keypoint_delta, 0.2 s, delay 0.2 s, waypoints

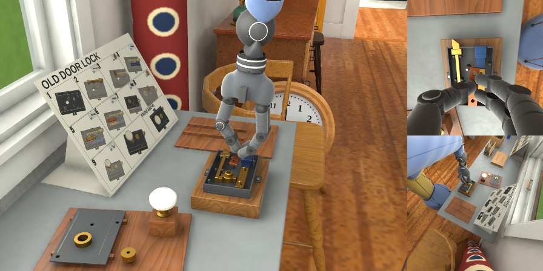R 82 463 811, -7 100 -2, 95 6 -32, 0, tips 0 -10 177, 15 9 178, -15 9 178. Base. Camera 580, 0 47 88, 100 0 0

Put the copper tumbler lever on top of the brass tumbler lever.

R498522481520503501521500505t500506497i500495497m500495498 B500500499
